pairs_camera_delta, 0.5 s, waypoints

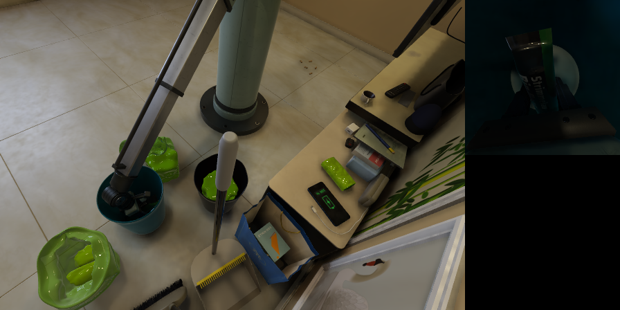R -422 254 1020, 10 46 88, 49 75 -45, 50. Camera 1097, 11 -56 -82

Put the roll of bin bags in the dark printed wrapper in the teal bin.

position x=+0 y=+2 z=+4 grip=+18
